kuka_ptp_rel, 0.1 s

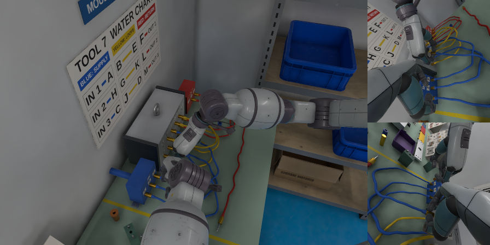R joints 38 33 -40 106 49 -72 -40, 640 -101 117, 30 -18 -94, 23 97 -12, 1, tips 25 41 134, 27 70 135, 9 56 79. L joints 59 43 -75 117 29 -64 21, 606 61 140, 27 24 -93, -66 75 1, 12, tips 24 -35 134, 26 -81 135, 8 -54 93. Torso joints 570. Base. Camera 299 428 961, 37 -58 -73, -85 -53 0

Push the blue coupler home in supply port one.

R: PTP_REL {A1 1.72, A2 -0.40, A3 -0.57, A4 -1.96, A5 2.82, A6 -2.05, A7 -2.69}
R: GRIP(0.0)
L: PTP_REL {A1 -0.53, A2 -0.82, A3 0.44, A4 1.10, A5 -2.38, A6 -3.46, A7 3.28}
L: GRIP(12.1)
